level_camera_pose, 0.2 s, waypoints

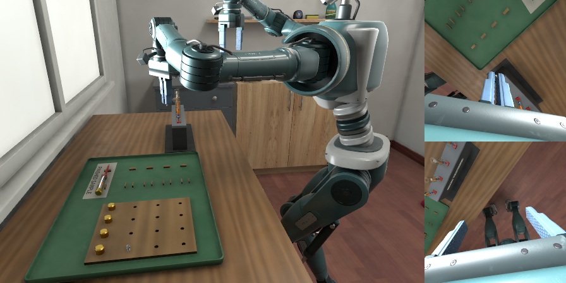R 71 111 1210, 0 100 0, 55 0 84, 110. L -142 240 939, 0 100 0, -67 0 74, 6. Base. Camera 442, 0 38 93, 100 0 0
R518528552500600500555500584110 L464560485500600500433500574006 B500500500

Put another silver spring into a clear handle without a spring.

L466558498500600500433500575000
